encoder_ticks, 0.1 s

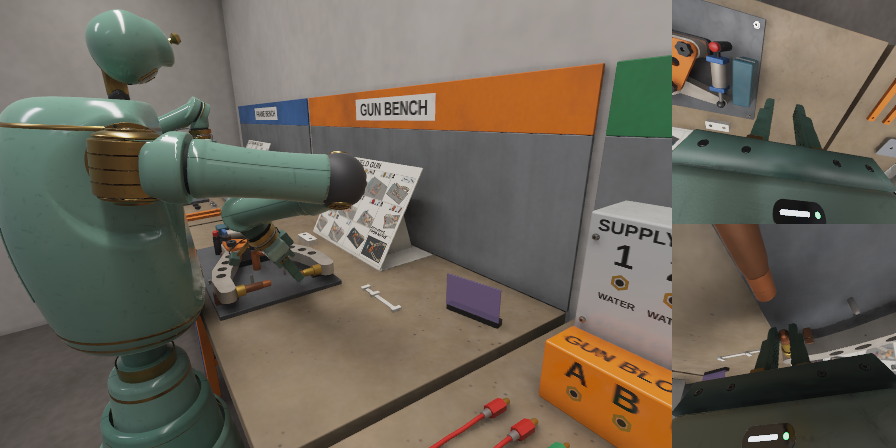R joints 89 21 -118 134 71 -110 157, 359 -77 899, 52 0 -85, -1 100 0, 15. L joints 118 104 -91 131 152 -138 81, 271 450 1090, 1 0 -100, -1 100 0, 28. Torso joints 342. Base. Camera 68 -863 1287, 44 85 -30, 88 -48 -6
3062,2288,710,3571,2856,801,3836,15,3391,3234,1011,3533,3772,476,2968,28,342,0,0,2048

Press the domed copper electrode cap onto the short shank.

3063,2296,715,3554,2843,819,3809,0,3391,3229,1008,3529,3769,478,2966,28,342,0,0,2048
